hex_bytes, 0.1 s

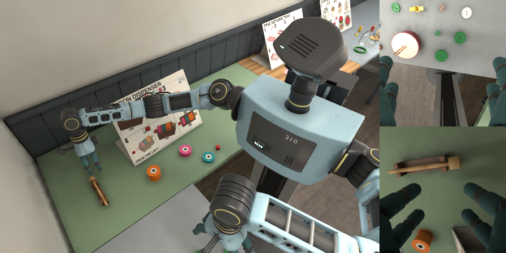R -394 807 564, 13 97 -19, -45 23 86, 48, tips 19 -33 131, 19 32 131, -19 32 131, -19 -32 131. L 72 610 199, 0 100 0, -74 0 67, 112, tips 19 66 131, 19 -66 131, -19 -66 131, -19 66 131. Base. Camera 922, -1 72 69, 100 1 0

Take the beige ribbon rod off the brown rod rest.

83C81F81A825851995908800800800800800800800800800800800800800800800800800800000800800800800800800800800800800800800800800800
